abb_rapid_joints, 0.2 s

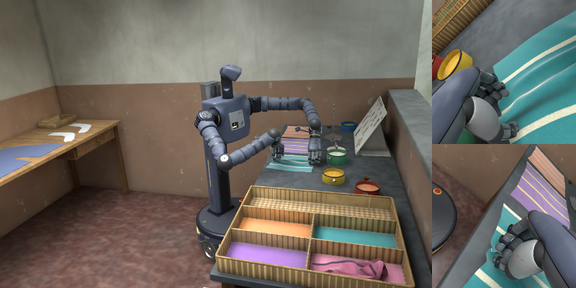R joints 56 19 -59 102 89 -87 -48, 395 29 794, -1 1 -100, -51 86 1, 0, tips 17 34 123, 21 52 124, 4 46 125, -12 47 122, -28 90 109. L joints 87 44 -97 91 98 -44 -17, 584 129 795, 1 -1 -100, -51 86 -2, 45, tips 15 -15 124, 21 -74 125, 4 -77 126, -12 -76 122, -28 -90 109. Torso joints 551. Base. Camera 1634 -1478 1630, -72 61 -34, 67 74 -8
T_ROB_R: MoveAbsJ [55.5,19.4,-58.8,102.3,89.2,-87.3,-47.8], vmax, fine, tool0;
T_ROB_R: g_MoveTo 0.0;
T_ROB_R: Set_thumb [16.9,33.9,123.1];
T_ROB_R: Set_index [20.8,52.0,123.7];
T_ROB_R: Set_middle [4.2,45.7,124.7];
T_ROB_R: Set_ring [-12.1,46.6,121.8];
T_ROB_R: Set_little [-27.6,90.4,108.8];
T_ROB_L: MoveAbsJ [87.2,44.0,-97.0,91.0,98.5,-44.3,-17.2], vmax, fine, tool0;
T_ROB_L: g_MoveTo 45.0;
T_ROB_L: Set_thumb [14.8,-15.4,124.2];
T_ROB_L: Set_index [20.9,-73.8,125.4];
T_ROB_L: Set_middle [4.1,-77.1,125.7];
T_ROB_L: Set_ring [-12.2,-76.2,122.1];
T_ROB_L: Set_little [-27.8,-90.1,108.9];
Set_torso [551.4];
Set_base [0.0,0.0,0.0];

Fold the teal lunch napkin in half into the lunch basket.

T_ROB_R: MoveAbsJ [55.4,19.4,-58.9,102.0,89.1,-87.3,-48.0], vmax, fine, tool0;
T_ROB_R: g_MoveTo 0.3;
T_ROB_R: Set_thumb [15.6,39.4,121.7];
T_ROB_R: Set_index [20.7,50.3,123.1];
T_ROB_R: Set_middle [4.4,44.1,124.0];
T_ROB_R: Set_little [-28.0,90.7,108.9];
T_ROB_L: MoveAbsJ [87.1,43.9,-97.0,90.8,98.6,-44.3,-17.4], vmax, fine, tool0;
T_ROB_L: g_MoveTo 36.7;
T_ROB_L: Set_thumb [14.8,-19.4,124.2];
T_ROB_L: Set_index [20.9,-68.8,125.4];
T_ROB_L: Set_middle [4.1,-71.1,125.2];
T_ROB_L: Set_ring [-12.2,-70.1,121.6];
T_ROB_L: Set_little [-27.7,-90.3,109.0];
Set_base [-0.1,0.0,0.0];
